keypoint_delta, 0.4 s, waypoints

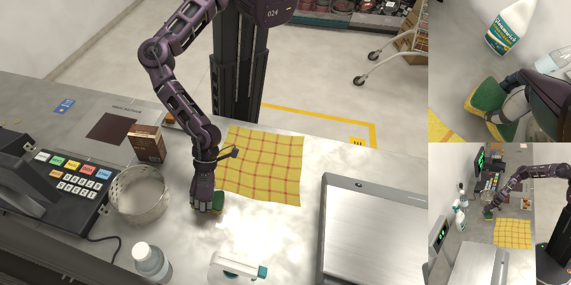R -36 676 318, 0 100 0, -14 0 -99, 38, tips 14 11 105, 18 63 106, 3 61 105, -11 58 102, -23 58 92. Camera 717, -2 78 62, 100 3 0

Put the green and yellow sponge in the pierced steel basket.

R459420505499500482498500516t499517498i500493499m501498499r500497499l500499500
